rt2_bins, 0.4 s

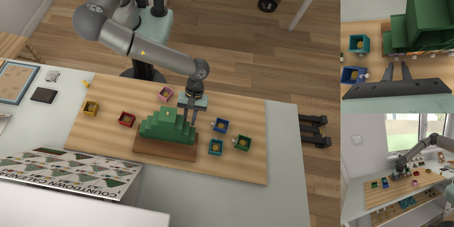R 488 389 52, 47 1 -88, 2 -100 0, 22. Base. Camera 855 366 819, -45 -7 -89, -18 98 2

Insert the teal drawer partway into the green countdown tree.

0 124 128 133 128 128 128 205 128 128 128
